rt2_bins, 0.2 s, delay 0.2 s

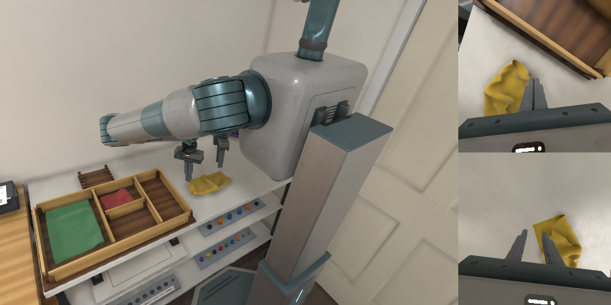R 513 -140 54, 0 1 -100, -91 41 1, 39. L 496 57 40, 0 0 -100, 77 63 -1, 1. Base. Camera -319 550 855, 62 -56 -56, -60 -79 12

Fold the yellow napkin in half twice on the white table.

0 127 126 120 129 129 109 183 128 128 128 128 128 128 254 128 128 128
